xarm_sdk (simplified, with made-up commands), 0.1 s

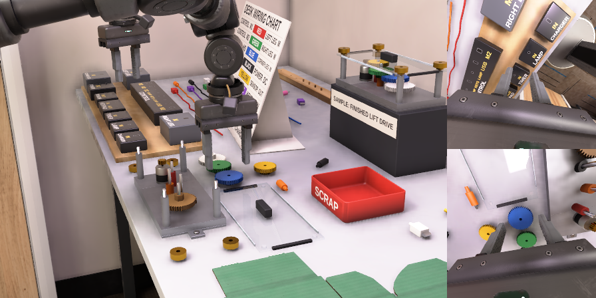R 563 -178 851, 0 0 -100, -100 -2 0, 65. L 434 192 953, 0 0 -100, -94 -33 0, 35. Base. Camera 251 -1207 1272, 27 90 -35, 95 -30 -3
right.set_servo_cartesian([563.3, -177.9, 851.1, 179.8, -0.1, -88.9])
right.set_gripper_position(499)
left.set_servo_cartesian([433.9, 191.9, 953.4, 179.9, -0.1, -70.9])
left.set_gripper_position(271)
base.move(0.0, 0.0, 0.0)

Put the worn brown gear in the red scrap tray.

right.set_servo_cartesian([556.6, -183.6, 886.2, 179.8, -0.1, -91.2])
left.set_servo_cartesian([433.5, 191.7, 953.5, 180.0, -0.1, -70.9])
base.move(-0.1, 0.0, 0.0)
